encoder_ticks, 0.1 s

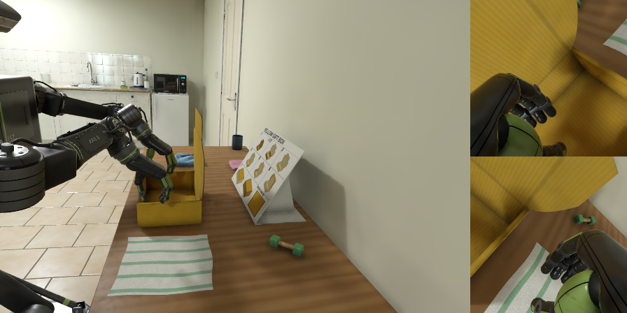R joints 78 44 -84 121 46 -80 73, 471 -120 146, 0 0 -100, 99 11 0, 31, tips 15 24 125, 21 70 125, 4 70 125, -12 71 121, -28 72 109. L joints 69 37 -73 116 44 -82 61, 482 78 146, 0 0 -100, -97 24 0, 32, tips 15 -23 124, 21 -70 125, 4 -70 125, -12 -70 122, -28 -72 110. Torso joints 383. Base. Camera 533 -902 511, 21 93 -29, 98 -20 5
2935,2546,1092,3422,2571,1135,2874,31,15,24,125,21,70,125,4,70,125,-12,71,121,-28,72,109,2836,2465,1215,3365,2552,1115,2737,32,15,-23,124,21,-70,125,4,-70,125,-12,-70,122,-28,-72,110,383,0,0,2048

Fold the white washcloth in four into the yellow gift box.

2935,2546,1092,3422,2571,1135,2874,31,15,23,124,21,71,125,4,71,125,-12,71,121,-28,72,109,2836,2466,1215,3365,2552,1115,2737,32,15,-23,124,21,-71,126,4,-70,125,-12,-70,122,-28,-71,110,383,-2,-54,2047
